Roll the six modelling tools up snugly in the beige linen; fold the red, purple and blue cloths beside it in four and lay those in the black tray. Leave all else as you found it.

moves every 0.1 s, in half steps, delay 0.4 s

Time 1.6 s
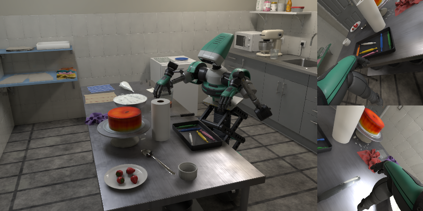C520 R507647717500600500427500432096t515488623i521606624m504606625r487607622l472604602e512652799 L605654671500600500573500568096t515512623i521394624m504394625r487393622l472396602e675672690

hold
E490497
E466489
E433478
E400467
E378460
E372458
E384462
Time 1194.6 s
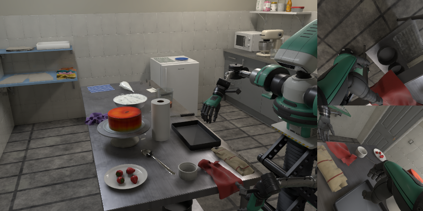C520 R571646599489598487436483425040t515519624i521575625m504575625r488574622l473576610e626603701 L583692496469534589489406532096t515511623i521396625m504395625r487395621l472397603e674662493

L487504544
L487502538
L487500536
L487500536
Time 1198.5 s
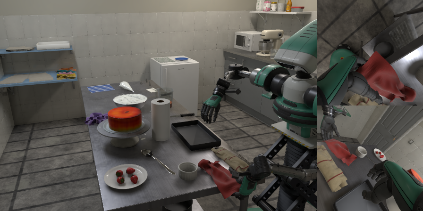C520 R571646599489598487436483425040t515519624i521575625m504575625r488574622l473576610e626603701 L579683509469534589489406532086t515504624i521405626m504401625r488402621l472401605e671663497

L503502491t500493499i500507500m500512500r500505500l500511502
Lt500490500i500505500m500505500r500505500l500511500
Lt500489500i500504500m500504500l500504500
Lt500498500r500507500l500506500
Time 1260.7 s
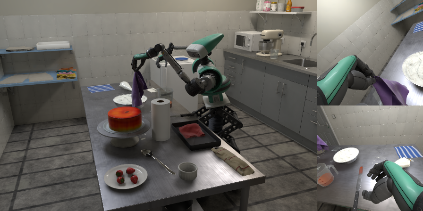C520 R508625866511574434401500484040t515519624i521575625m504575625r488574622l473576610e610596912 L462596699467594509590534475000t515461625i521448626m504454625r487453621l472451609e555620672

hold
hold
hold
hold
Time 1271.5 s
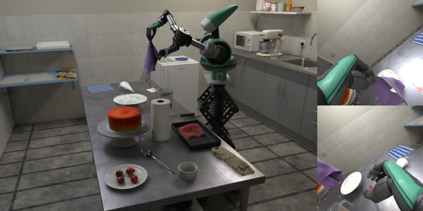C520 R506604859480542412402500522034t515522625i521571625m504571625r488572622l473574610e620569918 L483559792483599496596517522000t516460625i521448626m504454625r487453621l472451609e537548723

hold
hold
hold
hold
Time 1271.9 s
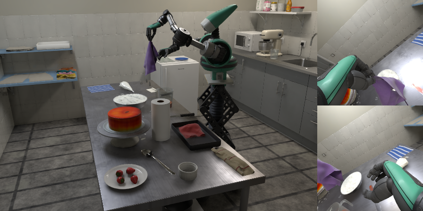C520 R506604859480542412402500522034t515522625i521571625m504571625r488572622l473574610e620569918 L483559792483599496596517522000t516460625i521448626m504454625r487453621l472451609e537548723

B499503506
B496511519
B492522536
B489531550
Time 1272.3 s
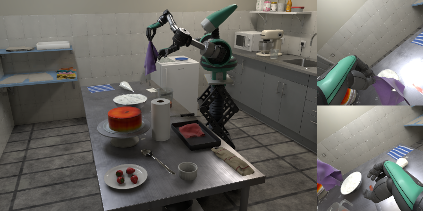C520 R506604859480542412402500522034t515522625i521571625m504571625r488572622l473574610e620569918 L483559792483599496596517522000t516460625i521448626m504454625r487453621l472451609e537548723

B486537561
B484541568
B484542570
B485539565
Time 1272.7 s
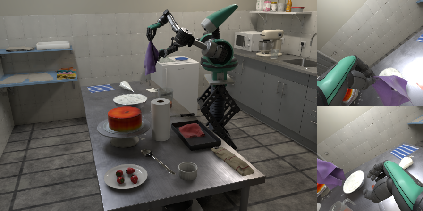C520 R503604847486541410401500515034t515522625i521571625m504571625r488572622l473574610e610570910 L485559779484598493594517528000t516460625i521448626m504454625r487453621l472451609e546548709

B487533556
B490525543
B495516527
hold
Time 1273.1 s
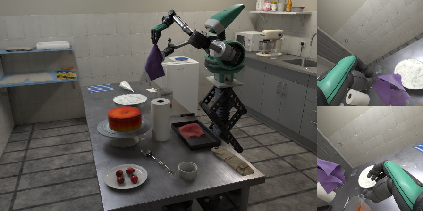C520 R501604806504542409400500496034t515522625i521571625m504571625r488572622l473574610e593570891 L496559735485599492587517546000t516460625i521448626m504454625r487453621l472451609e570548681

B500504501
B500508499
B500514499
B500518499
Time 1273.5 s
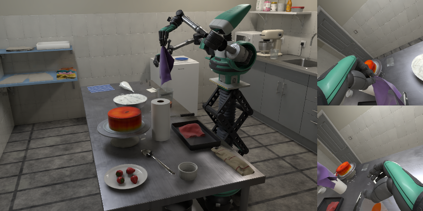C520 R504603785514543411401500485034t515522625i521571625m504571625r488572622l473574610e587569882 L507559714486599490581517555000t516460625i521448626m504454625r487453621l472451609e582548670

B500523499
B500528500
B500533499
B500536499
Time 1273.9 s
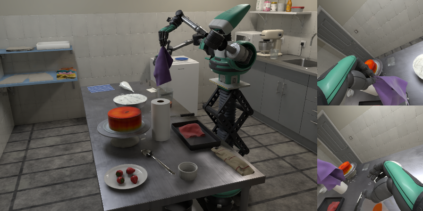C520 R504604782514542410401500485034t515522625i521571625m504571625r488572622l473574610e589569877 L507559711486598489582517555000t516460625i521448626m504454625r487453621l472451609e583548666

B500541499
B500545500
B500549499
B500552499
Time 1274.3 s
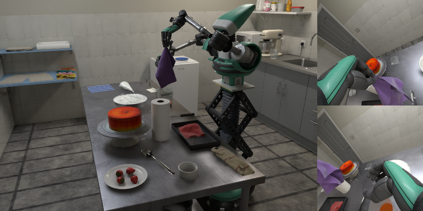C520 R508604771513542410401500485034t515522625i521571625m504571625r488572622l473574610e593569865 L511559700486598490582517555000t516460625i521448626m504454625r487453621l472451609e587548653

B500555499
B500558500
B500560500
B500562499
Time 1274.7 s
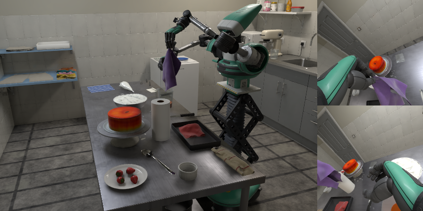C520 R515604750513542410401500486034t515522625i521571625m504571625r488572622l473574610e600569846 L518559679486599490582517555000t516460625i521448626m504454625r487453621l472451609e593548634

B500564499
B500565499
B500566499
B501566499
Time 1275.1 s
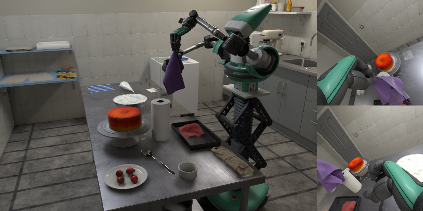C520 R522604730513542410401500486034t515522625i521571625m504571625r488572622l473574610e608569822 L525559659486599490582517555000t516460625i521448626m504454625r487453621l472451609e601548611

B501567499
B500566499
B499565499
B500564499
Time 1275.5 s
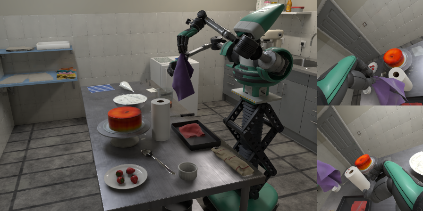C520 R531604704513542410401500486034t515522625i521571625m504571625r488572622l473574610e617569796 L533559633486599490582517555000t516460625i521448626m504454625r487453621l472451609e609548585

B500563499
B500561500
B500558500
B500556499
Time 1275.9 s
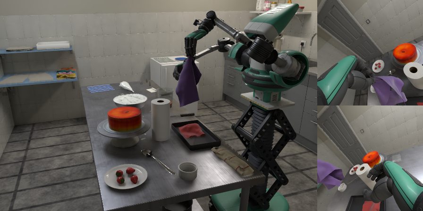C520 R539604678513542410401500486034t515522625i521571625m504571625r488572622l473574610e626569770 L542559607486599490582517554000t516460625i521448626m504454625r487453621l472451609e618548559

B500553499
B500549499
B500545499
B500542500
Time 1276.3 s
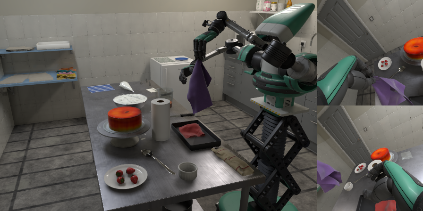C520 R547604654512542410401500486034t515522625i521571625m504571625r488572622l473574610e634569747 L549559583486599490582517554000t516460625i521448626m504454625r487453621l472451609e625548535

B500538500
B500534499
B500529499
B500525500
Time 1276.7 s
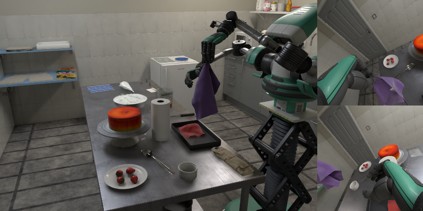C520 R554604635512542410401500487034t515522625i521571625m504571625r488572622l473574610e640569728 L556559564486599490582517554000t516460625i521448626m504454625r487453621l472451609e631548517

B500520500
B500515500
B500509500
hold
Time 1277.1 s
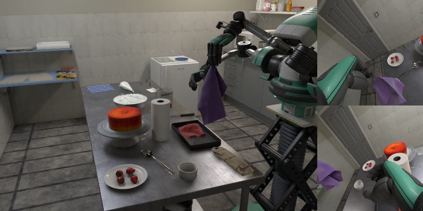C520 R558604622512542410401500487034t515522625i521571625m504571625r488572622l473574610e644569716 L560559551486599490582517554000t516460625i521448626m504454625r487453621l472451609e635548505

hold
hold
hold
hold
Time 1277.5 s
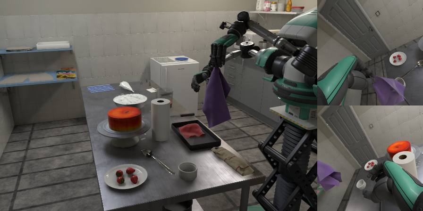C520 R559604617512542410401500487034t515522625i521571625m504571625r488572622l473574610e645569712 L561559546486599490582517554000t516460625i521448626m504454625r487453621l472451609e636548501

hold
hold
hold
hold
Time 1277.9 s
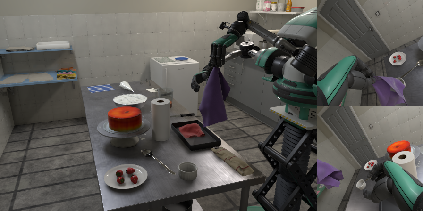C520 R559604618512542410401500487034t515522625i521571625m504571625r488572622l473574610e645569712 L561559547486599490583517554000t516460625i521448626m504454625r487453621l472451609e636548501

hold
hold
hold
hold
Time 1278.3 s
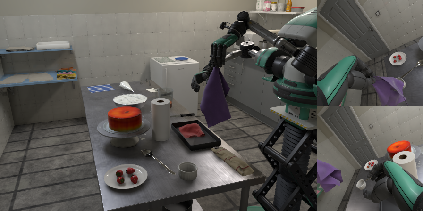C520 R559604617512542410401500487034t515522625i521571625m504571625r488572622l473574610e645569712 L561559546486599490582517554000t516460625i521448626m504454625r487453621l472451609e636548501

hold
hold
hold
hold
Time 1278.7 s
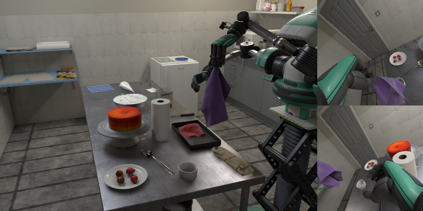C520 R559604617512542410401500487034t515522625i521571625m504571625r488572622l473574610e645569712 L561559546486599490582517554000t516460625i521448626m504454625r487453621l472451609e636548501

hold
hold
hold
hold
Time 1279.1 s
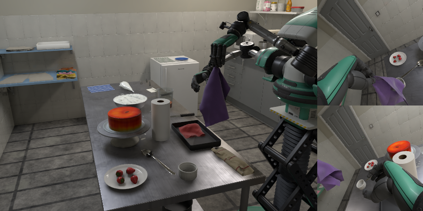C520 R559604617512542410401500487034t515522625i521571625m504571625r488572622l473574610e645569712 L561559546486599490582517554000t516460625i521448626m504454625r487453621l472451609e636548501

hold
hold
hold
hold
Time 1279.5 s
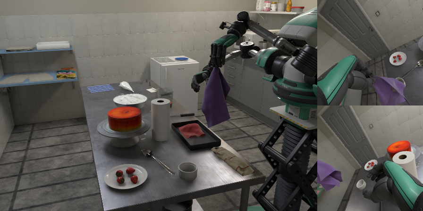C520 R559604617512542410401500487034t515522625i521571625m504571625r488572622l473574610e645569712 L561559546486599490582517554000t516460625i521448626m504454625r487453621l472451609e636548501

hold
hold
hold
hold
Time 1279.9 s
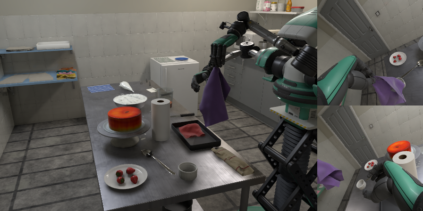C520 R559604617512542410401500487034t515522625i521571625m504571625r488572622l473574610e645569712 L561559546486599490582517554000t516460625i521448626m504454625r487453621l472451609e636548501

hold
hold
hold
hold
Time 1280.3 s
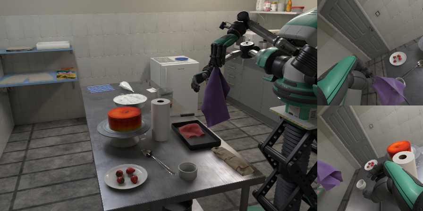C520 R559604617512542410401500487034t515522625i521571625m504571625r488572622l473574610e645569712 L561559546486599490582517554000t516460625i521448626m504454625r487453621l472451609e636548501

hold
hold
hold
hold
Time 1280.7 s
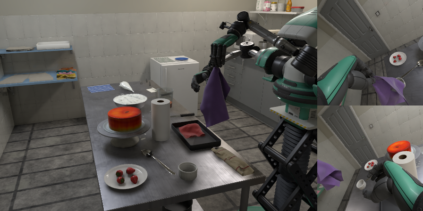C520 R559604617512542410401500487034t515522625i521571625m504571625r488572622l473574610e645569712 L561559546486599490582517554000t516460625i521448626m504454625r487453621l472451609e636548501

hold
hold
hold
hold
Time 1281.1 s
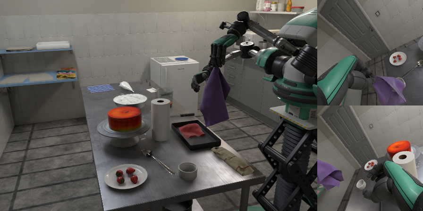C520 R559604617512542410401500487034t515522625i521571625m504571625r488572622l473574610e645569712 L561559546486599490582517554000t516460625i521448626m504454625r487453621l472451609e636548501

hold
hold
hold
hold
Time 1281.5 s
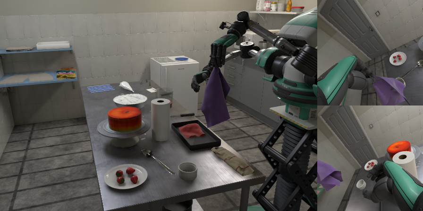C520 R559604617512542410401500487034t515522625i521571625m504571625r488572622l473574610e645569712 L561559546486599490582517554000t516460625i521448626m504454625r487453621l472451609e636548501

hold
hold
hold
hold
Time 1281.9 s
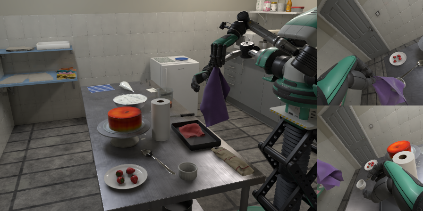C520 R559604617512542410401500487034t515522625i521571625m504571625r488572622l473574610e645569712 L561559546486599490582517554000t516460625i521448626m504454625r487453621l472451609e636548501

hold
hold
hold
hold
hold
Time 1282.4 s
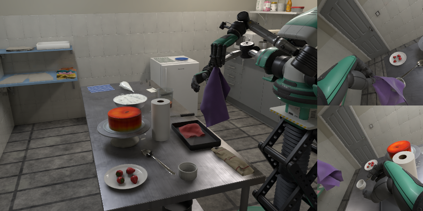C520 R559604617512542410401500487034t515522625i521571625m504571625r488572622l473574610e645569712 L561559546486599490582517554000t516460625i521448626m504454625r487453621l472451609e636548501

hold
Re503514503
hold
Re503520503
hold
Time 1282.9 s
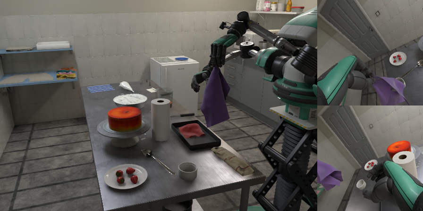C520 R559604617512542410401500487034t515522625i521571625m504571625r488572622l473574610e645569712 L561559546486599490582517554000t516460625i521448626m504454625r487453621l472451609e636548501

Re505520504
R501500498
R500498494500502500500 L500502500500496500500e504492501
R501502490500504500500 L502504501500492500500e505486504
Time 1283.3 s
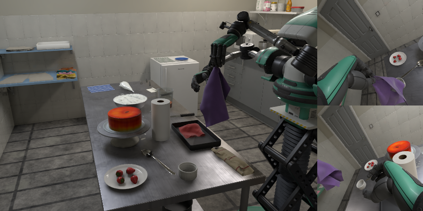C520 R559604617512542410401500487034t515522625i521571625m504571625r488572622l473574610e646573713 L561559546486599490582517554000t516460625i521448626m504454625r487453621l472451609e636548501

R501502484500506500500 L502506501500488500500e504486508
R503502478500508500500 L503508499500486500500e503484509
R502500473498510499500 L503510497500482500500e505480512
R502500473498512499500 L503512497500480500500e507478513
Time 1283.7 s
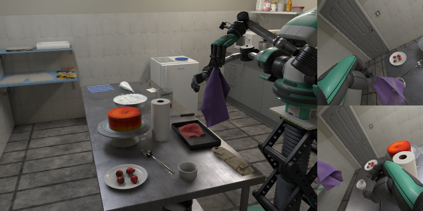C520 R559604616511542410401500488034t515522625i521571625m504571625r488572622l473574610e645574713 L561559546486599490581517555000t516460625i521448626m504454625r487453621l472451609e636546501

R502500475500510500500 L503512497500482500500e507482513
R502500480500508500500e487476494 L501508496500486500500e505482512
R504500480498506499500e487484494 L501508498500488500500e503486511
R504500480497506501500e489494496 L501508498500488500500e503486511
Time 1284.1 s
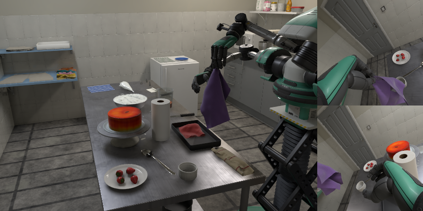C520 R559604612506541409400500494034t515522625i521571625m504571625r488572622l473574610e643572712 L562561546487599488575517564000t516460625i521448626m504454625r487453621l472451609e637543503

R503502484498506499500e492510499 L503508499500488500500e503488511
R500498485498506499500e494522500 L502506501500490500500e503488511
R500500481500508500500e491530501 L502508501500488500500e502488513
R502502475500510500500 L503508499500484500500e505482518
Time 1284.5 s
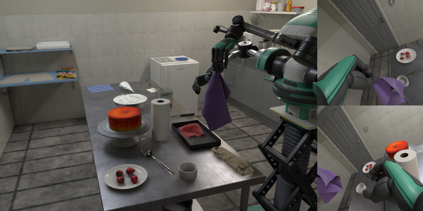C520 R560604607501541409400500499034t515522625i521571625m504571625r488572622l473574610e641568711 L562563545488598487568517572000t516460625i521448626m504454625r487453621l472451609e638539506

R501500469499512502500 L503510497500480500500e505480523
R502500467497512501500 L501512496500480500500e505480525
R502500467498512499500 L501514496500480500500e502482526
R501500469498512499500 L503514499500478500500e504482527
